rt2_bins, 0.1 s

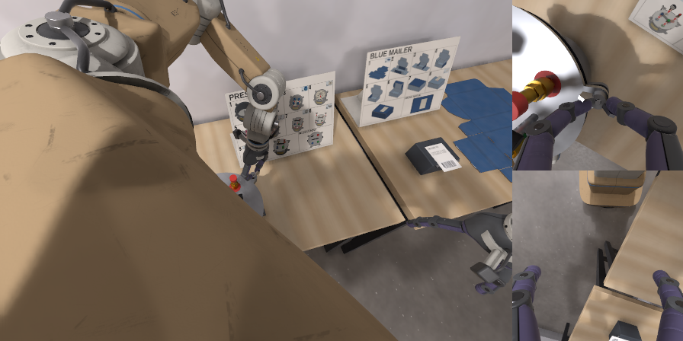R 399 -93 339, 0 0 -100, 0 100 0, 126, tips 0 -74 146, 0 74 147. L 245 347 173, -11 0 -99, 96 25 -10, 16, tips 0 18 145, 0 -14 145. Base. Head 55 60. Camera 55 58 792, 28 41 -87, 82 -57 0

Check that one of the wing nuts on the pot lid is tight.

0 128 128 128 128 128 128 0 128 128 128 128 128 128 129 128 131 130 128 146 250 128 129 128 128 125 129 128 128 128 128 128
